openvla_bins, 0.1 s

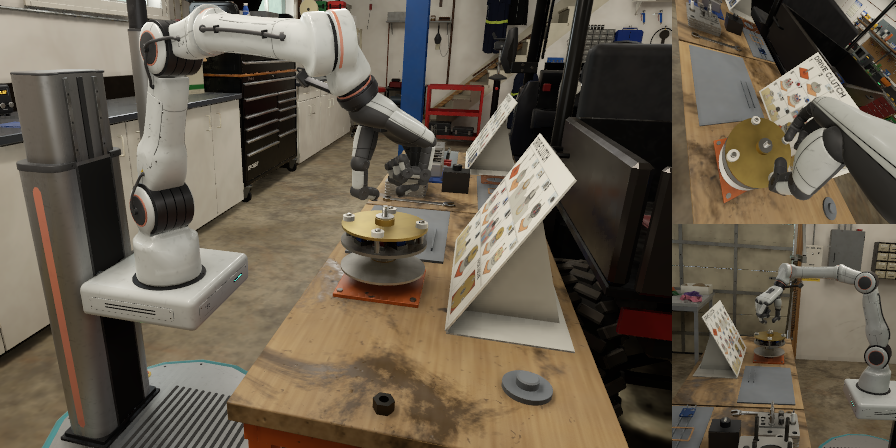R 92 -42 866, -1 94 33, 88 -15 46, 21, tips 24 37 154, 24 96 156, 9 62 105, -14 57 94, -31 55 85. Base. Camera 419, 1 -94 -33

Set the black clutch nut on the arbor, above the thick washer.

127 133 113 128 131 129 40 128 128 128 128 128 128 128 128 128 128 128 128 128 128 128 128 128 128
